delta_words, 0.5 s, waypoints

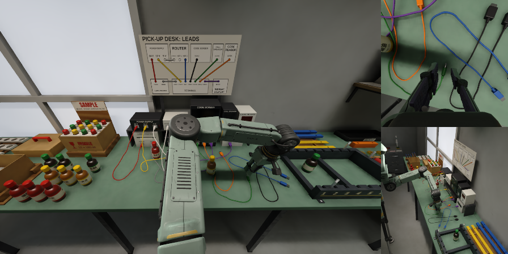R 301 516 408, -15 97 18, 98 11 19, 29. Base. Head 0 33. Camera 580, 0 54 84, 100 0 0

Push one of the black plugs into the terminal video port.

R right 72 up 9 away 145 tipaway 1 cw 24 tipright 6 B500500500
